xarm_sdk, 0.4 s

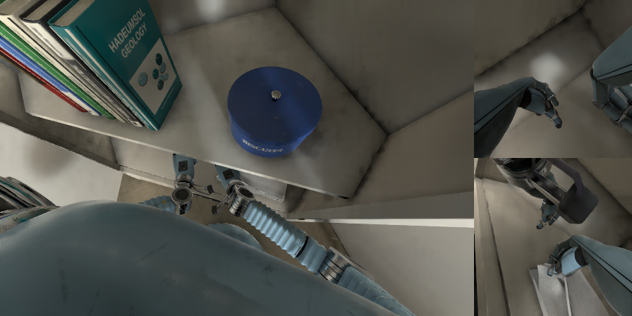R 421 152 269, 1 1 -100, 71 70 1, 1, tips 16 84 124, 24 100 127, 6 103 127, -11 98 122, -28 101 106. L 442 295 304, 30 10 -95, -80 -52 -30, 34, tips 16 -64 127, 25 -114 127, 7 -115 127, -11 -116 122, -28 -119 106. Camera 265 21 954, 34 13 -93, 37 -93 0
right.set_servo_cartesian([421.1, 152.3, 269.3, 179.1, 0.0, 134.7])
right.set_gripper_position(6)
right.move_thumb(16.4, 84.3, 124.0)
right.move_index(24.1, 100.5, 127.0)
right.move_middle(6.0, 102.8, 127.1)
right.move_ring(-11.2, 98.2, 122.5)
right.move_little(-27.8, 100.8, 106.3)
left.set_servo_cartesian([442.1, 295.4, 304.0, -162.4, -4.3, -58.5])
left.set_gripper_position(270)
left.move_thumb(16.4, -63.6, 127.0)
left.move_index(24.7, -114.4, 127.4)
left.move_middle(6.7, -114.6, 127.2)
left.move_ring(-11.2, -115.7, 122.4)
left.move_little(-27.8, -118.6, 105.9)

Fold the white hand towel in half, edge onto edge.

right.set_servo_cartesian([442.9, 123.0, 299.9, 176.2, -1.3, 129.3])
right.set_gripper_position(0)
right.move_thumb(17.8, 98.2, 117.2)
right.move_index(22.5, 87.8, 123.3)
right.move_middle(6.5, 95.8, 124.7)
right.move_ring(-11.2, 97.8, 122.5)
right.move_little(-27.8, 100.6, 106.2)
left.set_servo_cartesian([440.7, 292.0, 303.3, -162.9, -4.2, -58.8])
left.set_gripper_position(286)
left.move_thumb(16.4, -61.5, 127.0)
left.move_index(24.7, -116.5, 127.4)
left.move_middle(6.7, -116.6, 127.2)
left.move_ring(-11.2, -117.1, 122.4)
left.move_little(-27.7, -120.0, 105.9)
